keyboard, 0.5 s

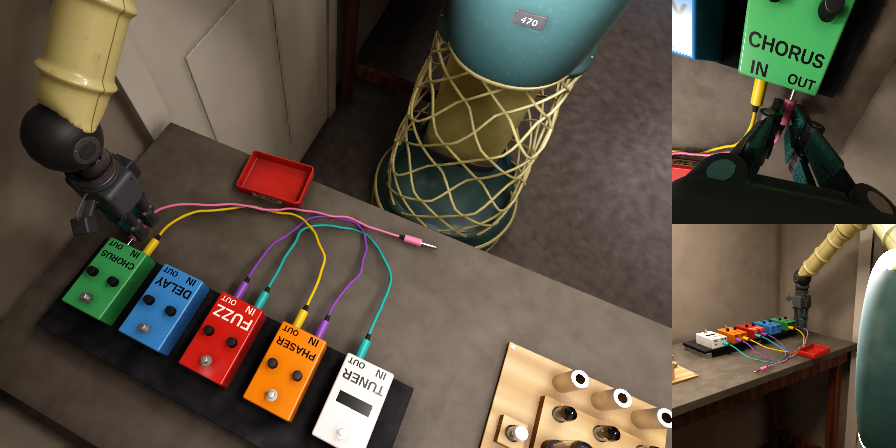R -330 649 333, 0 100 0, -90 0 43, 13. Camera 1575, 1 89 45, 100 -1 0

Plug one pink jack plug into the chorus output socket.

> a4 s7 x13
